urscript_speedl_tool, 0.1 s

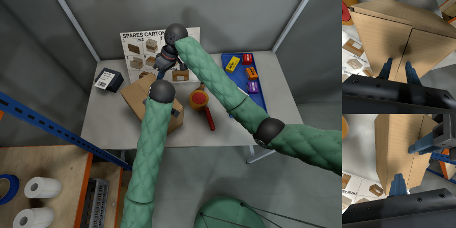R -90 606 470, -41 87 -27, -45 -44 -78, 0. L -107 637 371, -25 90 36, -82 1 -58, 36. Base. Camera 845, -5 90 44, 100 6 0

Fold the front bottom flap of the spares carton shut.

speedl(in_tool([0.050, -0.027, -0.025, 0.34, 0.01, -0.63]), a=5) # right
rq_move(255) # right
speedl(in_tool([0.000, 0.000, 0.000, 0.00, 0.00, 0.00]), a=5) # left
rq_move(172) # left
set_base([0.000, 0.000, 0.00])
